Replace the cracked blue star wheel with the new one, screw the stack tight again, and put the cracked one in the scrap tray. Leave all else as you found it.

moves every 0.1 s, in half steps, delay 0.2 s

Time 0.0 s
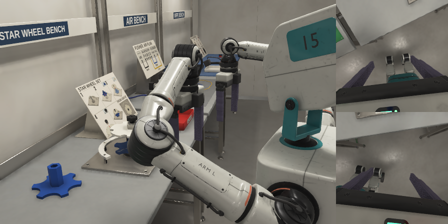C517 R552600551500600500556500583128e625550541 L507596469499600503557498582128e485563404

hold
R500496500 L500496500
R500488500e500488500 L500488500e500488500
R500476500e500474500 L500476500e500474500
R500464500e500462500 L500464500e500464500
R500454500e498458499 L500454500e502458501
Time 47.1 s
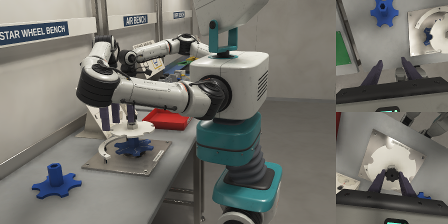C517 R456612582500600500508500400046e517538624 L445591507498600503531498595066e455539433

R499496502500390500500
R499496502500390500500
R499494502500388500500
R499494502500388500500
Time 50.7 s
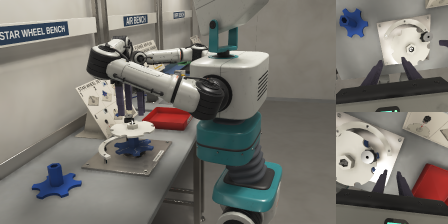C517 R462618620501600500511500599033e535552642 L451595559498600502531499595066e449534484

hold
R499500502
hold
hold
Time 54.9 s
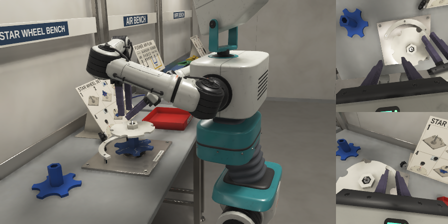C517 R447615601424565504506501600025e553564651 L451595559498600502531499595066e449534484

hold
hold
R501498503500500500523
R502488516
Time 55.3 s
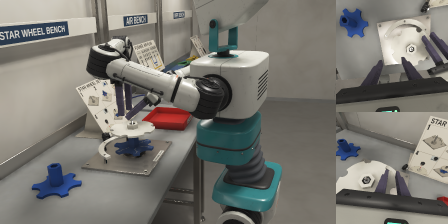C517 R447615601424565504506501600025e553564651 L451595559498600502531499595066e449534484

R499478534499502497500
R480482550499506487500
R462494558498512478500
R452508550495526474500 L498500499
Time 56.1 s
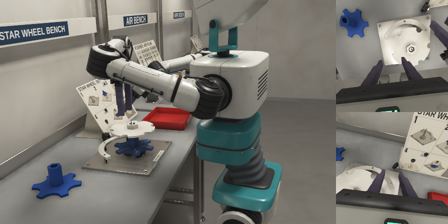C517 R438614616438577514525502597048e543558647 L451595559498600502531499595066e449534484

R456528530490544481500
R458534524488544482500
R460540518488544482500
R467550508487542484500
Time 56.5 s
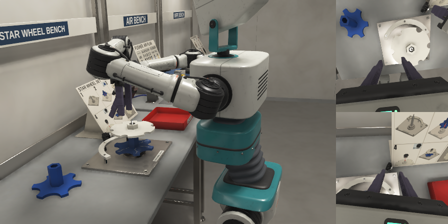C517 R428619624459587526555501583048e525558636 L451595559498600502531499595066e449534484

R471556497487538488500
R480550492491524494500
R489540491498510499500
R495522496
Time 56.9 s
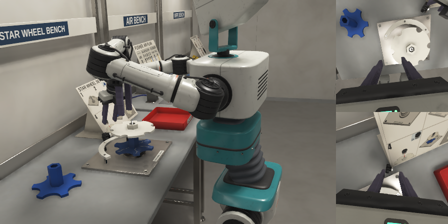C517 R420630626479594526578500562048e510563619 L451595559498600502531499595066e449534484

hold
hold
hold
R495522507
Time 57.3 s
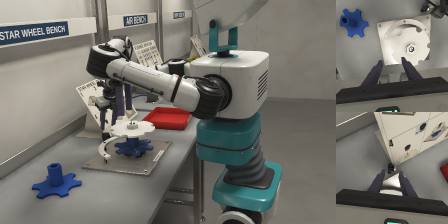C517 R419635624481595526581500558048e507565615 L451595559498600502531499595066e449534484

R491542511500502500500
R488552514
R488550514
R489542511
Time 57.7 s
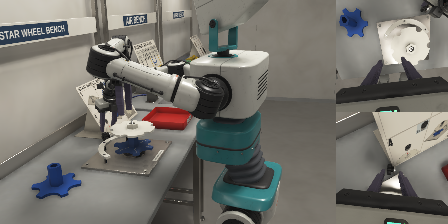C517 R418640626481595526581500558048e506568613 L451595559498600502531499595066e449534484

R493530508
R496516505
R499506502
hold
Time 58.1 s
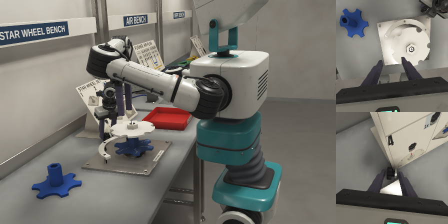C517 R416648628481595526582500558048e504573606 L451595559498600502531499595066e449534484

R500500500500502500470
hold
R498500499500500500500
hold
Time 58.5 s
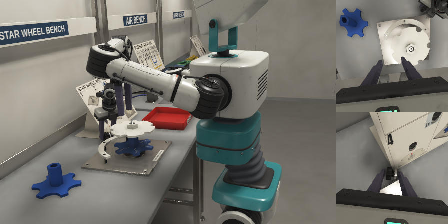C517 R416650628481595526582500557048e503573605 L451595559498600502531499595066e449534484

hold
hold
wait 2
R504484495
R512466492
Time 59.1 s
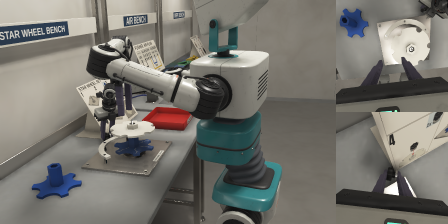C517 R416650628481595526582500557032e503573605 L451595559498600502531499595066e449534484

R529452492500502500500
R552450495498504499500
R576460505498508499500
R594478514498510499500
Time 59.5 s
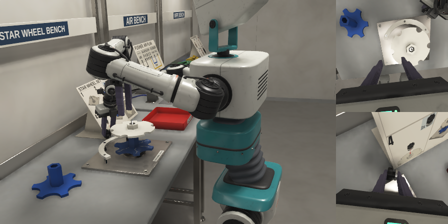C517 R418644627481594527582500557032e507570613 L451595559498600502531499595066e449534484

R601494521499512497500
R602500526499512497500
R600502525499514497500
R598504524499514497500
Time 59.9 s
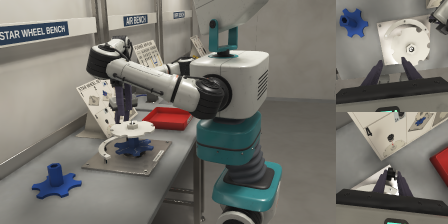C517 R437638629482594528586501551032e521565633 L451595559498600502531499595066e449534484

R598506524499512497500
R600510525499512497500
R596520524501512498500
R587530520501512498500
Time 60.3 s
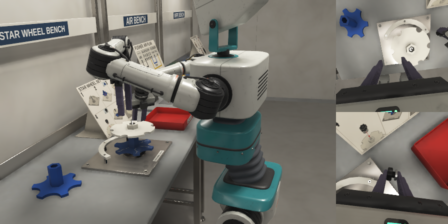C517 R458638635485594529590501543032e538564644 L451595559498600502531499595066e449534484

R557536514
R529540508
R511534504
R504526501
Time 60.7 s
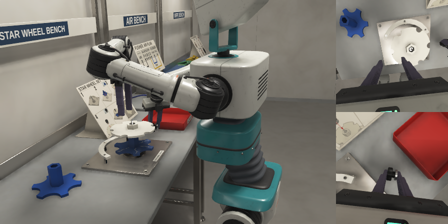C517 R476644639487594530593501537032e551566650 L451595559498600502531499595066e449534484

R500512500
hold
hold
R500502500500500500534
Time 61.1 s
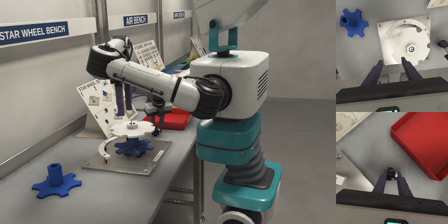C517 R477650640488595530593500536032e552568650 L451595559498600502531499595066e449534484

hold
hold
hold
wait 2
R498496499500504500500
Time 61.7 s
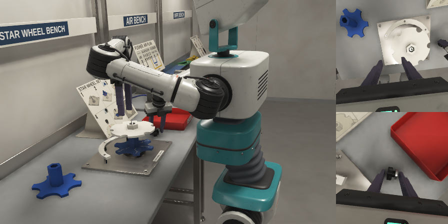C517 R477650640488595530593500536059e552569650 L451595559498600502531499595066e449534484

R499484502502516501500
R500470504504530501500
R502464505507544503500
R504464506510554502500
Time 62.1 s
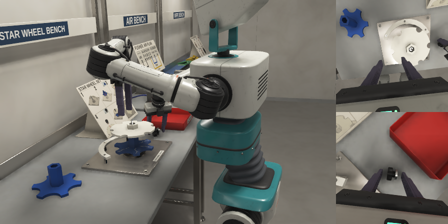C517 R477649640489594531595500532066e551568650 L451595559498600502531499595066e449534484

R501466503511558500500
R496470499510558497500
R489474496510558497500
R483478493510558497500
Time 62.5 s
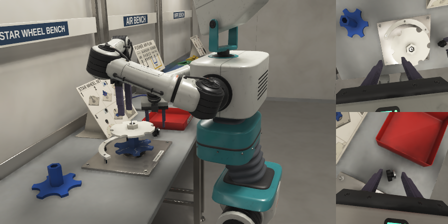C517 R478642641499592538600501500066e544567647 L451595559498600502531499595066e449534484

R480482492510558496500e425484455
R478488491511558494500e422468447
R476490490509556493500e426466442
R476494490509556495500e430480437
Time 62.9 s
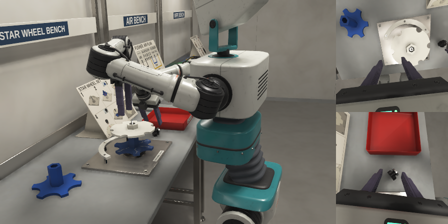C517 R475636640522589540588500452066e529566639 L451595559498600502531499595066e449534484

R476496490507554494500
R478502491507550494500
R490516494504544495500
R501526498504534495500
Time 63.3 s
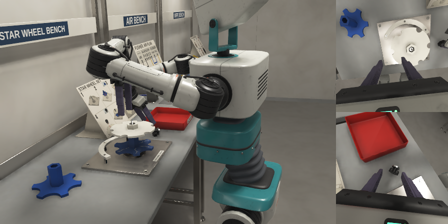C517 R470634637543585532560500420066e514562625 L451595559498600502531499595066e449534484

R504522501503520497500
R502510501
hold
R499500502500500500500
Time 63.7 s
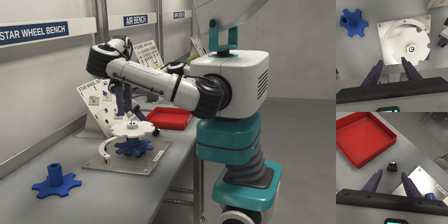C517 R470638636553582521537500407066e506568613 L451595559498600502531499595066e449534484

hold
R500500500
hold
R507512503
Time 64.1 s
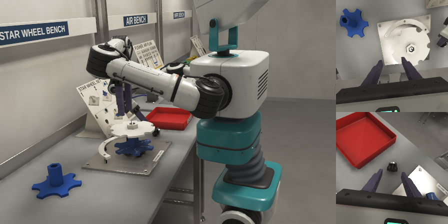C517 R470638636553582521536500407066e506569613 L451595559498600502531499595066e449534484

R519528507
R528542511
R532548513
R530544512
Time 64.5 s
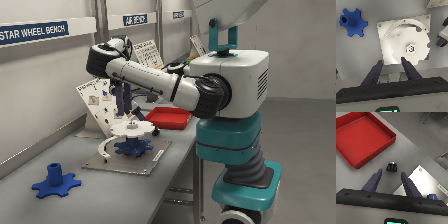C517 R472641637553582521536500407066e508569615 L451595559498600502531499595066e449534484

R520532510
R511518504
hold
hold
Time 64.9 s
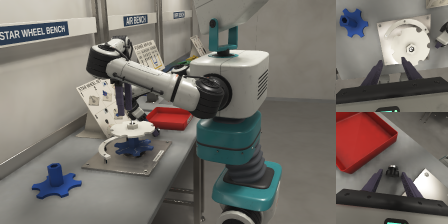C517 R477650639553582521536500407066e512573621 L451595559498600502531499595066e449534484

R500500500500500500460
R500500500500500500460
R500500500500500500460
R500500500500500500467
hold
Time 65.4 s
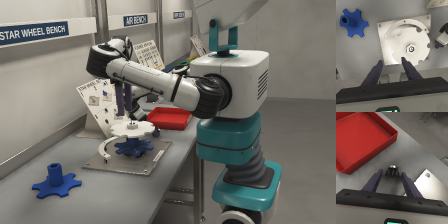C517 R478651639553582521536500407058e513573622 L451595559498600502531499595066e449534484

hold
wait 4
R501482498
R501464498499500504500
R498464499493500517500
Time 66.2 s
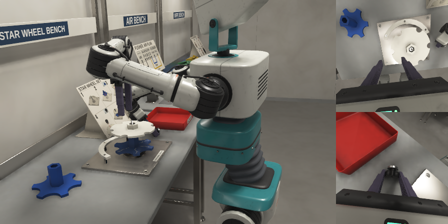C517 R478651639553582521536500407046e513573622 L451595559498600502531499595066e449534484

R498474499488498530500
R496482499484498539500
R496488499480498544500
R496492499477498547500
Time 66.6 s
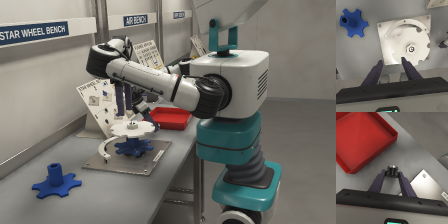C517 R478645639543589518537501407046e521567632 L451595559498600502531499595066e449534484

R498492499477498547500
R500496500479498546500
R502498501479498546500
R502500501477496547500
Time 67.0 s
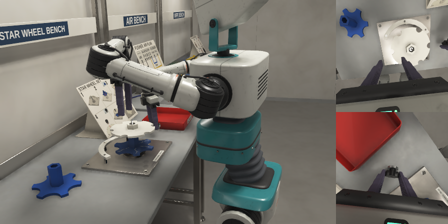C517 R477643639510599504539500408046e543564647 L451595559498600502531499595066e449534483

R502500501477496547500
R502504501479498546500
R501506498479498546500
R497506497477496547500
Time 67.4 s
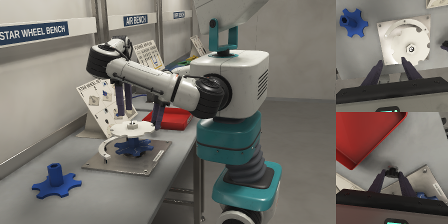C517 R477643639475596488541499409046e567567653 L451595559498600502531499595066e449534483

R494506498477496547500
R494506498477498547500
R494506498478498545500
R495514502484498534500
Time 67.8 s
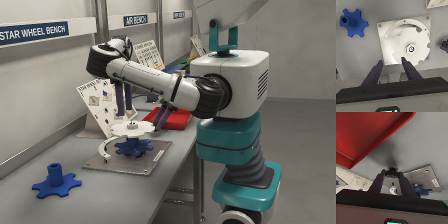C517 R477645638442576470544499410046e585569652 L451595559498600502531499595066e449534483

R497524503491500522500
R496526499496500511500
R498522499
R498512499
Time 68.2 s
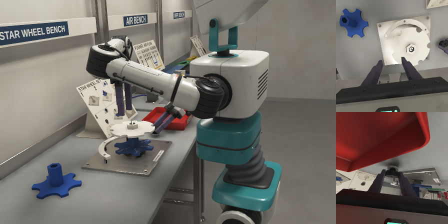C517 R476649639427558463544499410046e590574651 L451595559498600502531499595066e449534483

hold
hold
L504502523
L507506548
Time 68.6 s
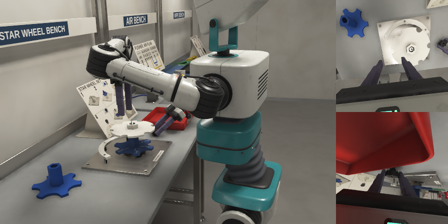C517 R476651639427557463545499410046e589576650 L451595559498600502531499595066e449534484

L509516575
L509528590502500501500
L512548587
L513566570
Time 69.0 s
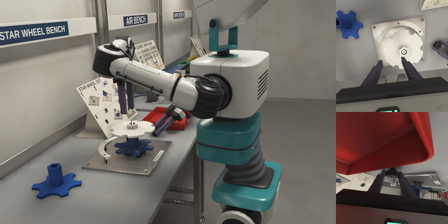C517 R476651639427557463545499411046e589576650 L452598571498600502531499595066e451535493

L508572540
L501568513
L497556501
L499542497
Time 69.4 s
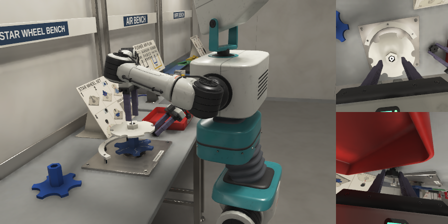C517 R476651639427557463545499411046e589576650 L454611583498600502531499595066e456542507

L500522500
hold
L500502500
hold
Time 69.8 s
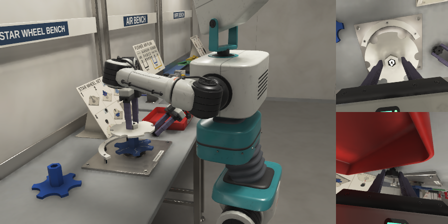C517 R476651639427557463545499411046e589576650 L454619583498600503531498595066e455547507

hold
hold
L500500500500498500500
R501502498500500500520 L500500500500496500465
L500500500500496500500
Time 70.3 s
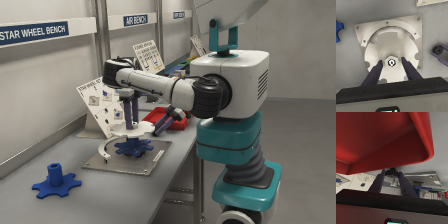C517 R476651639427557463545499411046e589576650 L454619583498600503531498595066e454547507

hold
hold
hold
R499500502
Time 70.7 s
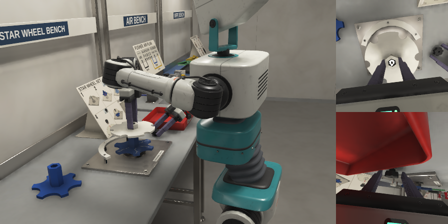C517 R476651638427557463545499411066e590576650 L454619582498600503529498596044e454547507

R499496502 L500496500
R500478500 L500482500
R501452498501500498500 L499460502
R497426490502498494500 L500434500
R494412476505494487500 L498416495
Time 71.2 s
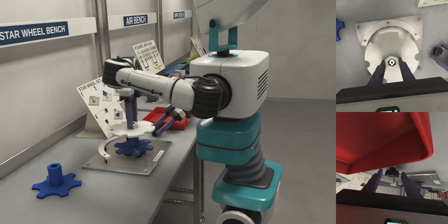C517 R476649638427557463545499411066e590575650 L454618582498600503529498596044e455546507

R489416452512490477500 L494418467
R480428436516490470500 L493434437
R472438424518490466500 L493468411
R469444421521490465500 L492500397e468490399
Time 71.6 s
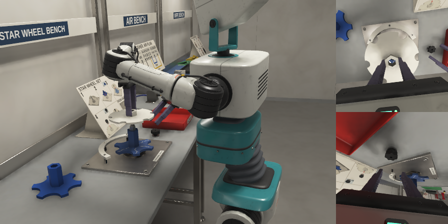C517 R475632633434565463548499412066e591568651 L454602580498600503529498596044e455539504

R466452419522490466500 L492524391e470502393
R466454417522490468500 L492536391e475514395
R467454416522490468500 L492544396e482520400
R469456416523488468500 L493548400
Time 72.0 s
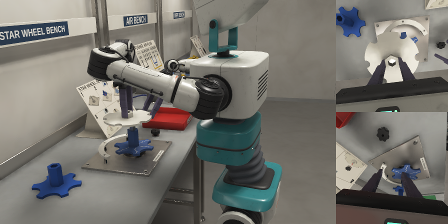C517 R468619616456585470555499416066e570565653 L452600559497600504529497596044e448536483

R468460414523488468500 L493548405
R469470412523488468500 L492550402
R470494415525488471500 L490556401
R473520422523490475500 L491562404
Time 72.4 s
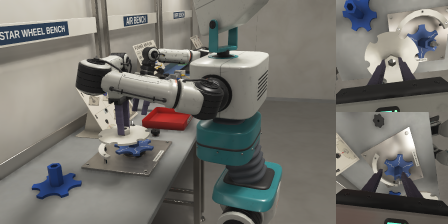C517 R461610598479596483561499421066e539557645 L450610537498600503529498596044e446541461

R484562455516494483500 L493566411e520532413
R495592485507496492500 L494572420e524532425
R499596502503498499500 L497580432e523536438
R499582502 L498586445e518538455
